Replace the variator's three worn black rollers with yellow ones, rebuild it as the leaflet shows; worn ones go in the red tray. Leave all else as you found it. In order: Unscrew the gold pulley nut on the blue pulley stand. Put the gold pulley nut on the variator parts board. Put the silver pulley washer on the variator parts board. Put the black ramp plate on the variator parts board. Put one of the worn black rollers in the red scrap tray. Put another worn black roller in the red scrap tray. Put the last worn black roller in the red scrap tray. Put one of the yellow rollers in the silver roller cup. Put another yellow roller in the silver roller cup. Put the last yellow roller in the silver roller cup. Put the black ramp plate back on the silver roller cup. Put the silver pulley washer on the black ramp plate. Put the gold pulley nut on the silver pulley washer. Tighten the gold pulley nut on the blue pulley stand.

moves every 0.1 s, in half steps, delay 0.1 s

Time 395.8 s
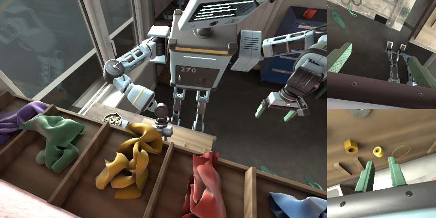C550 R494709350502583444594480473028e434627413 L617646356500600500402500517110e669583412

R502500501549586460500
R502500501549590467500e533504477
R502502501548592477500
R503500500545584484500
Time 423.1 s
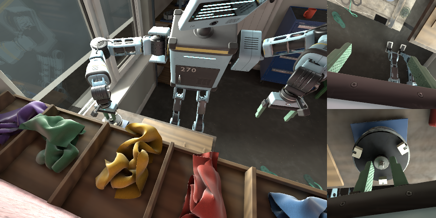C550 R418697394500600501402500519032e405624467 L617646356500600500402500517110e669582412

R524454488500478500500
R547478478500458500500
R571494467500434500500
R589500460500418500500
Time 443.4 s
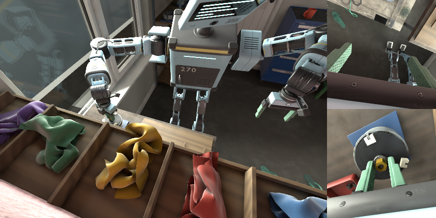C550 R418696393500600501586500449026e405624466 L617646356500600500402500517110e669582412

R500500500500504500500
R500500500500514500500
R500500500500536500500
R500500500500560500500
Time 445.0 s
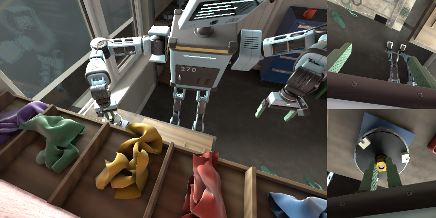C550 R418696393500600501401500485018e405624466 L617646356500600500402500517110e669582412

R501500498500612500500
R501500498499614502500e500494497
R501500498499614502500
R501500498500612500500
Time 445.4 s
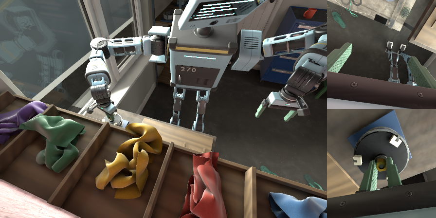C550 R418696393500600501423500564018e405624466 L617646356500600500402500517110e669582412

R501500498500612500500
R501500498499612502500
R500500500499614502500
R500500500500614500500e500496500
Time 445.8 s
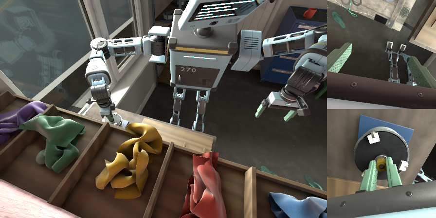C550 R418696393500600501497499600018e405625466 L616646356500600500402500517110e669582412

R500500500498612499500
R500500500498612499500
R500500500500610500500
R500500500500576500500
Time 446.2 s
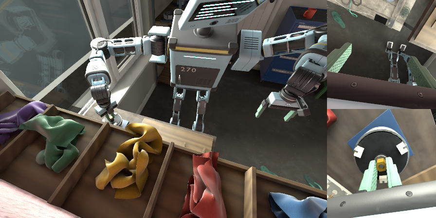C550 R418696393500600501573499568018e405625466 L617646356500600500402500517110e669582412

R500500500500530500500
hold
hold
R500500500500466500514
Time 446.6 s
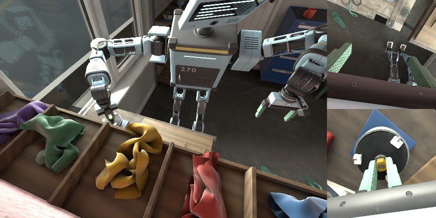C550 R418696393500600501587500549018e405625466 L617646356500600500402500517110e669582412

R500500500500428500508e500494500
R500500500500406500500
R500500500500394500500
R500502500500388500500
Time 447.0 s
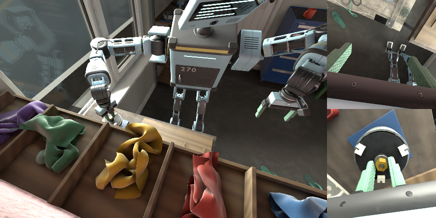C550 R418696393500600501549499587026e405624466 L617646356500600500402500517110e669582412

R500500500500386500500
R500500500500386500500e500496500
R500500500500388500500
R500498500500388500500
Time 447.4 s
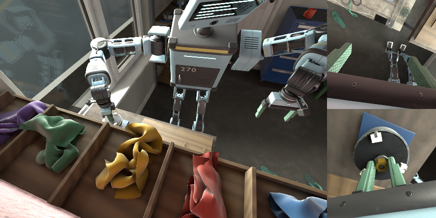C550 R418696393500600501466499594026e405625466 L617646356500600500402500517110e669582412

R500500500500386500500
R500500500500386500500
R500500500500388500500e500494497
R500500500500388500500
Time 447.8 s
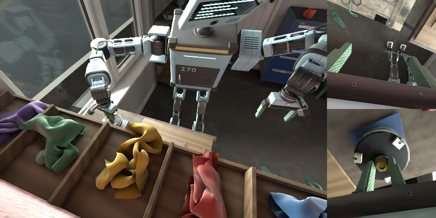C550 R418696393500600501407500536026e405625466 L617646356500600500402500517110e669582412

R500498500500386500500
R500500500500386500500
R500502500500388500500
R500502500500388500500
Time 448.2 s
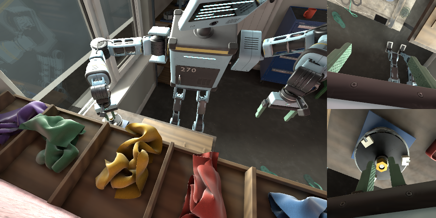C550 R418696393500600501411500454026e405625466 L617646356500600500402500517110e669582412

R500498500500386500500e500494500
R500500500500386500500
R500500500500388500500
R500502500500388500500
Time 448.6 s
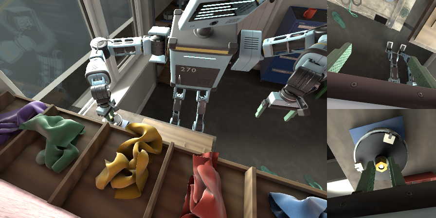C550 R418696393500600501477501403026e405624466 L617646356500600500402500517110e669582412

R500500500500386500500
R500498500500386500500e500496500
R500500500500388500500
R498500499500392500500
